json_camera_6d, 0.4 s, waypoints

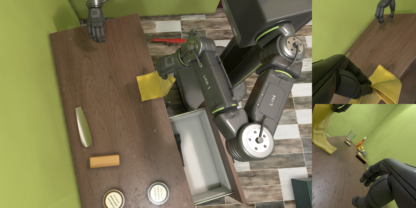R -223 -281 933, 4 66 75, 9 75 -66, 30, tips 13 18 105, 17 61 105, 4 60 105, -11 61 102, -23 63 92. L 35 -128 817, 3 21 98, 100 -8 -1, 0, tips 12 -31 105, 17 -42 105, 3 -40 106, -11 -38 102, -23 -40 92. Camera 1719, 1 -22 -98
{"right": {"position": [-0.223, -0.281, 0.933], "rotation": [0.995, -0.095, 0.036, 0.095, 0.746, -0.660], "gripper": 0.030, "thumb": [0.013, 0.018, 0.105], "index": [0.017, 0.061, 0.105], "middle": [0.004, 0.060, 0.105], "ring": [-0.011, 0.061, 0.102], "little": [-0.023, 0.063, 0.092]}, "left": {"position": [0.035, -0.128, 0.817], "rotation": [-0.072, -0.974, 0.215, 0.997, -0.076, -0.012], "gripper": 0.000, "thumb": [0.012, -0.031, 0.105], "index": [0.017, -0.042, 0.105], "middle": [0.003, -0.040, 0.106], "ring": [-0.011, -0.038, 0.102], "little": [-0.023, -0.040, 0.092]}}

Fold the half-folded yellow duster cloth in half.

{"right": {"position": [-0.223, -0.280, 0.933], "rotation": [0.996, -0.084, 0.029, 0.082, 0.750, -0.656], "gripper": 0.030, "thumb": [0.013, 0.018, 0.105], "index": [0.017, 0.061, 0.105], "middle": [0.004, 0.060, 0.105], "ring": [-0.011, 0.061, 0.102], "little": [-0.023, 0.063, 0.092]}, "left": {"position": [0.015, -0.108, 0.861], "rotation": [-0.116, -0.971, 0.210, 0.973, -0.153, -0.172], "gripper": 0.000, "thumb": [0.014, -0.050, 0.099], "index": [0.016, -0.033, 0.102], "middle": [0.004, -0.035, 0.103], "ring": [-0.011, -0.039, 0.102], "little": [-0.023, -0.041, 0.092]}}
